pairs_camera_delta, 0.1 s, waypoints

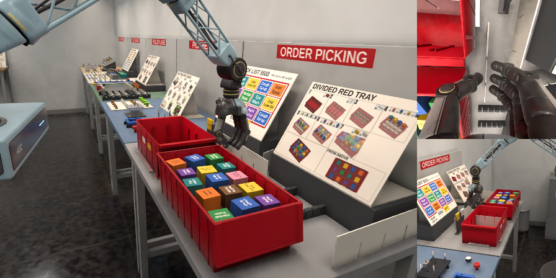R 83 13 1168, 0 95 32, 91 -14 40, 14, tips 0 -20 176, 30 18 178, 0 17 178, -30 17 178. Base. Camera 508, 2 -95 -31

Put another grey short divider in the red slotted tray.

position x=+0 y=+30 z=+10 grip=+1 thumb thumb_x=+0 thumb_y=-1 thumb_z=+0 index index_x=+0 index_y=+0 index_z=+0 middle middle_x=+0 middle_y=+1 middle_z=+0 ring ring_x=+0 ring_y=+1 ring_z=+0 | base forward=-1 left=+0 turn_left=+0.0
